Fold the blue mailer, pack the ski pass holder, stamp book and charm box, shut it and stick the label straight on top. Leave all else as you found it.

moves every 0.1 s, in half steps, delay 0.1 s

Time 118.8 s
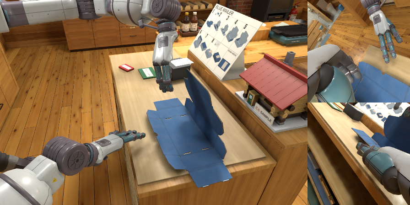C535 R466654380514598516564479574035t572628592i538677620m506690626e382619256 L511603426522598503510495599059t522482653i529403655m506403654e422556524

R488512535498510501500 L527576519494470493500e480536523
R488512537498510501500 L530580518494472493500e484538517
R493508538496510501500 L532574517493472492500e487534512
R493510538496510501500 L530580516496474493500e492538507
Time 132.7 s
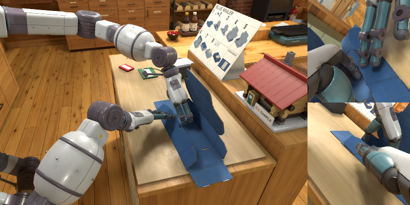C535 R490652407515598511577481561036t572628592i538677620m506691624e405645295 L528645434528596505473503596058t521482653i530403655m506403654e420577523

Rm499497503
hold
Rm499497503 Li501499500
Rm499497504
Rm499496504
Rm499496505
Rm499497504
Rm499496505 Lt503501500
Rm499497504
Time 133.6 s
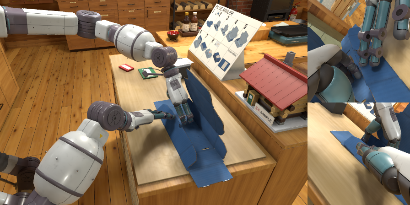C535 R491651407515598511577481561035t572628592i538677620m506690625e405645295 L528645434528596505473503596058t522481653i530403655m506403654e420576523

hold
Li500499500
hold
Rm498498502 Lt503500500
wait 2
Rm499497502
hold
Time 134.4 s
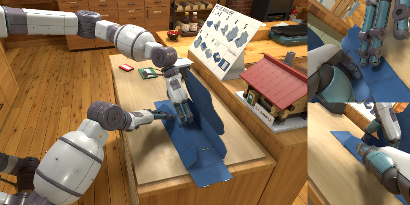C535 R491651407515598512577481561035t572628592i538677620m506690626e405645295 L528645434528596505473503596058t521481653i530403654m506403654e420577523

hold
hold
Rm499498503 Li501500500
hold
hold
